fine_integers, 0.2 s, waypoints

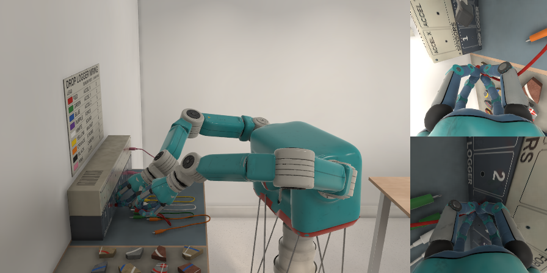R 682 -57 49, 74 -16 -65, 30 -79 53, 2, tips 0 -10 120, 2 0 117, 0 6 117, -14 0 122. L 634 132 117, 70 -32 -64, -71 -45 -55, 5, tips 0 12 119, 5 0 117, 0 -6 117, -14 0 120. Base. Camera 769 1155 650, -29 -91 -29, -95 30 2
68221,-5658,4878,24414,7168,10235,229,0,-958,12017,202,0,11666,0,611,11725,-1381,0,12177,63357,13203,11700,-22220,15629,-12510,493,0,1205,11933,499,0,11668,0,-629,11733,-1394,0,12005,0,0,0

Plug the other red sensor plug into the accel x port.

69342,-6196,4943,24218,6999,10435,0,0,1685,9665,-2607,0,8596,0,-2464,8575,2628,0,8187,63467,13172,11622,-22230,15638,-12493,0,0,425,11466,-388,0,11083,0,371,11056,106,0,11105,6,0,0
